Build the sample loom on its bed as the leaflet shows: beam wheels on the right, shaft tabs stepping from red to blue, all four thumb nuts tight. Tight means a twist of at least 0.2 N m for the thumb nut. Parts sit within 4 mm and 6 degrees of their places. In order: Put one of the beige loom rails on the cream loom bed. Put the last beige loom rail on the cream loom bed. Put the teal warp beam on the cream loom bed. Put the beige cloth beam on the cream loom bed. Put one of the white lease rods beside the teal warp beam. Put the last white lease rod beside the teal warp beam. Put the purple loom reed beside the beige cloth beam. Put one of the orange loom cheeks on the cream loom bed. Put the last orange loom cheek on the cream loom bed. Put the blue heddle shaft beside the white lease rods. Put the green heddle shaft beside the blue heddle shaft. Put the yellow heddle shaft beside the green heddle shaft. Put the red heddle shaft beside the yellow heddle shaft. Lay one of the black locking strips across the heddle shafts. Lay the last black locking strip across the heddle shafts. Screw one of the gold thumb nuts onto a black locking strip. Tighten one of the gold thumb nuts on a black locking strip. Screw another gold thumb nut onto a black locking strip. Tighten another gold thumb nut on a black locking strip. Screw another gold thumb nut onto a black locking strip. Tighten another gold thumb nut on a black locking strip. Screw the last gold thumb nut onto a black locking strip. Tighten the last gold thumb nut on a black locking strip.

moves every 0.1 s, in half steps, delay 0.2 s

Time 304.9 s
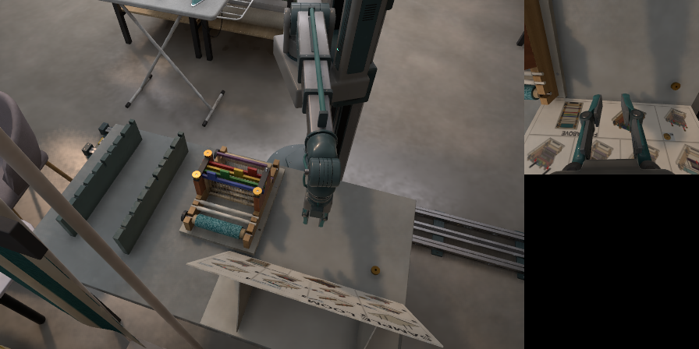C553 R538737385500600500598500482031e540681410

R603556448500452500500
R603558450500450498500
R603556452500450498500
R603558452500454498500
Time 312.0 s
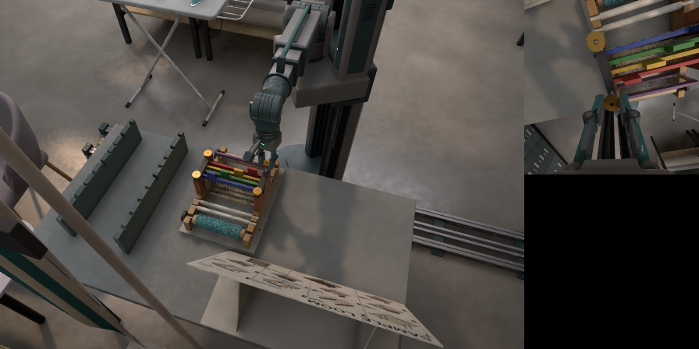C553 R505726431500600500414500552024e511673455

hold
R500502500
R498506500502502498500
R498510498
R498512498
R500514498500500500500
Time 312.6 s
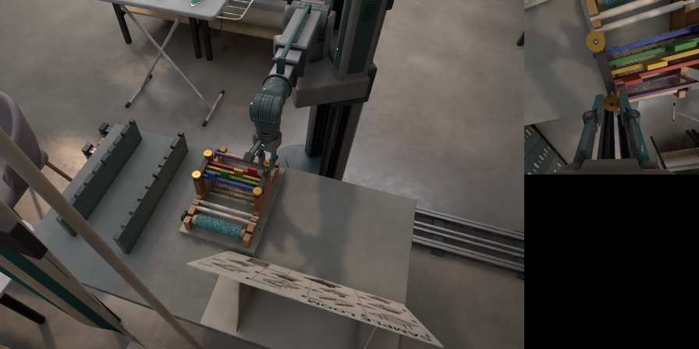C553 R505727431500600500414500552024e511673455

R500512498
R500512500
R500512498
R500512498
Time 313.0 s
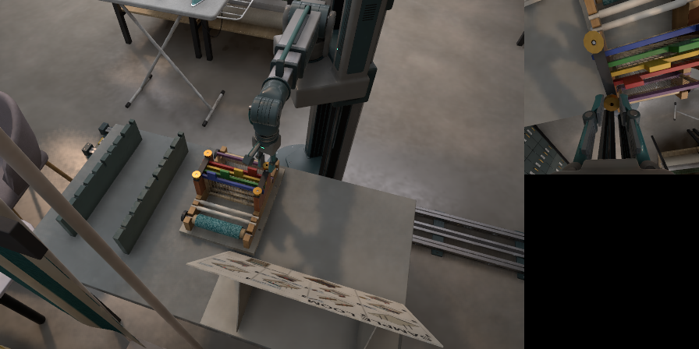C553 R504729431501600501415500552024e511675455

R500510498
R500510500
R500510500
R500500500
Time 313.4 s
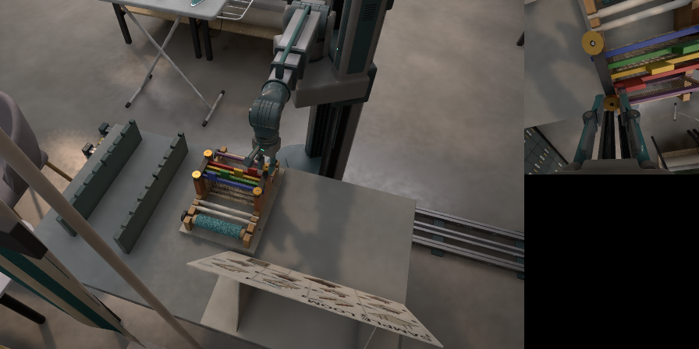C553 R504731430501600501415500552024e511677454

hold
hold
hold
hold
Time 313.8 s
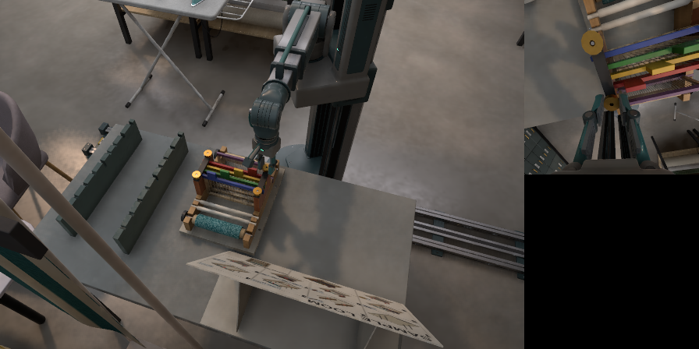C553 R504731430501600501415500552024e511677454

hold
R500500500500550500500
R500500500500600500500
R500500500500636500500
R502500500500646500500
R502500500500650500500
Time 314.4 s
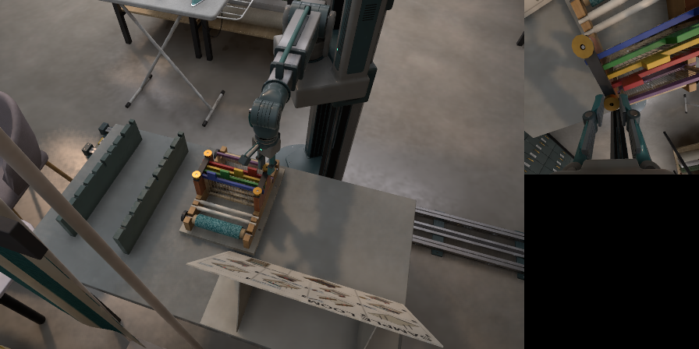C553 R504731430501600501430500571024e510677454

R504502500500650500500
R504500500500650500500
R504500498500650500500
R504500498500650500500
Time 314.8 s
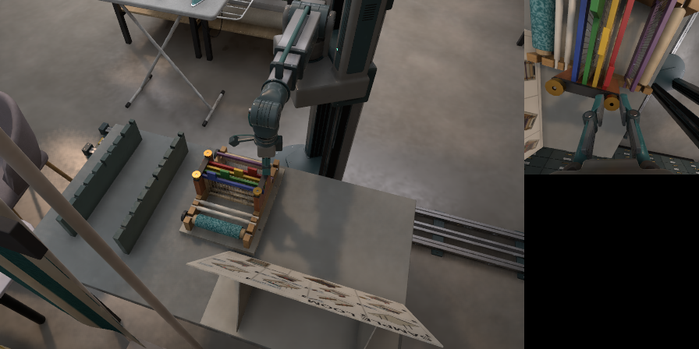C553 R503731430501600500510500600024e510677455

R504500498500650500500
R502500496500650500500
R502500496500650500500
R502500496500650500500
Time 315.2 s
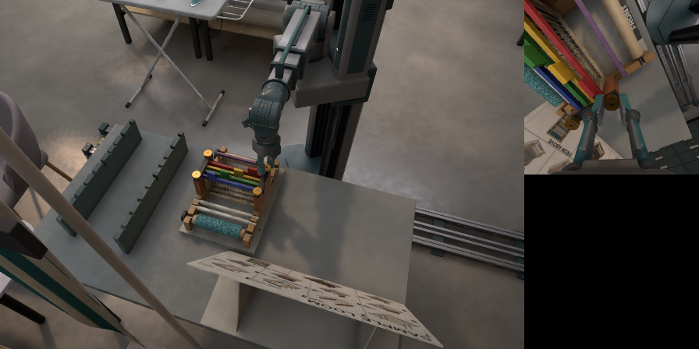C553 R503731431500600500583500555024e511677455

R502500496500652500500
R500500496500652500500
R500500496500650500500
R500500496500650500500
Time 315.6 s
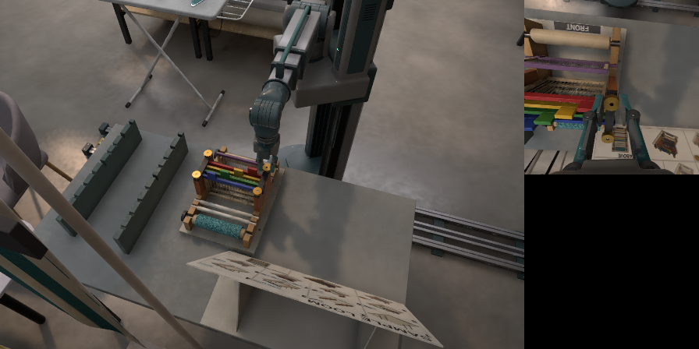C553 R503731432500600500595500469024e511677455

R498500496500650500500
R498500498500650500500
R498500498500650500500
R498500498500652500500
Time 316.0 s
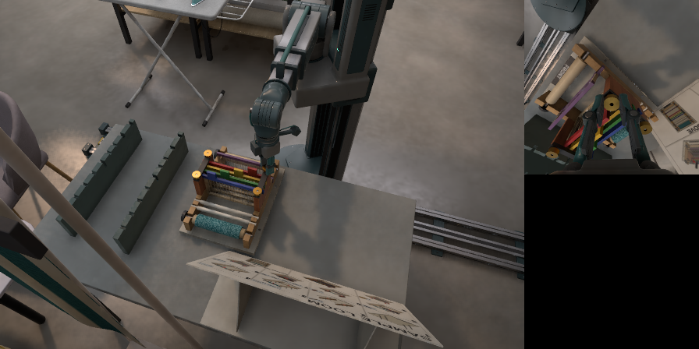C553 R504732432500600500536500407024e511677455

R498500498500652500500
R498500500500650500500
R498500500502650500500
R498500500502650500500
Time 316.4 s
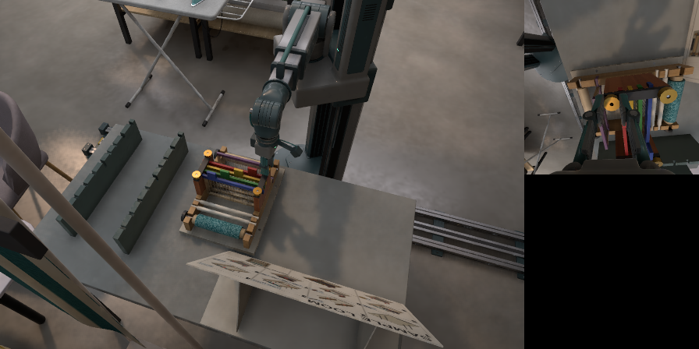C553 R505732432500600500449500414024e511677455

R498500502500642500500
R500500502500602500500
R500500502
hold
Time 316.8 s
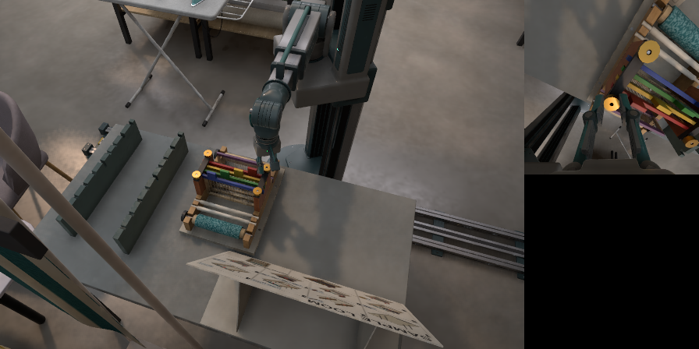C553 R505732431500600500401500484024e511677455

hold
hold
R500500502502450500515
R500500502502400500507
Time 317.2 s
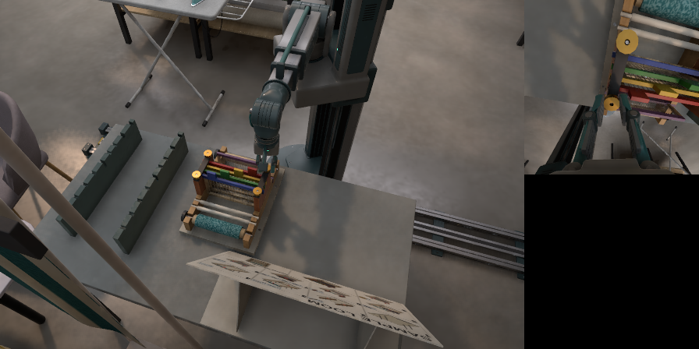C553 R505732431500600500400500508024e511677455

R500500502500362500500
R500500500500352500500
R500500498500350500500
R500502498500350500500
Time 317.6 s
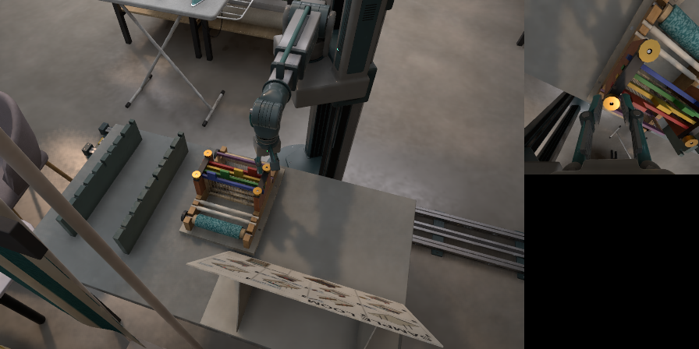C553 R505732431500600501407500463031e511677455

R500502500500348500500
R500500500500348500500
R500500500500348500500
R500500500500350500500
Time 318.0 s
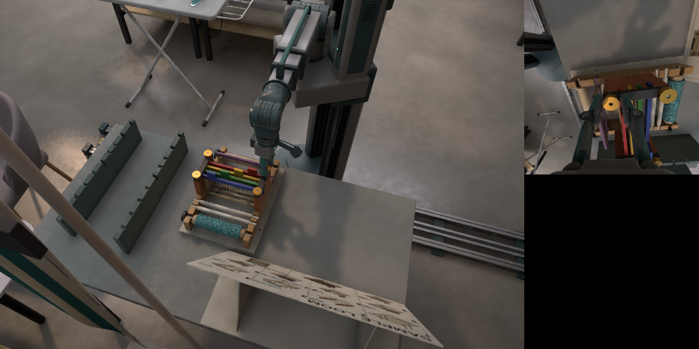C553 R504732432499600500470500405031e511677455

R500500500500350500500
R500500500500350500500
R500500500500348500500
R500500500500348500500
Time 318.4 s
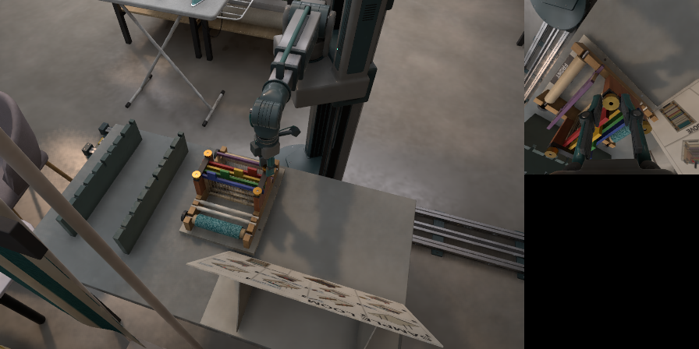C553 R503732432499600500556500417031e511677455

R500500500500348500500
R500500500500350502500
R500500500500350502500
R500500500500350500500
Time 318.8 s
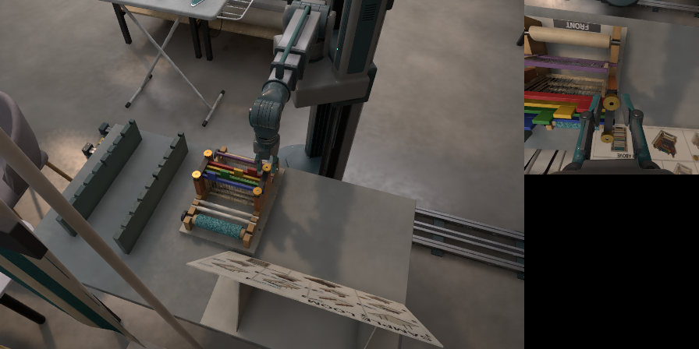C553 R503732431500600499600500493031e511677455

R500500500500348500500
R500502498500348500500
R500502500500348500500
R502500500500350500500
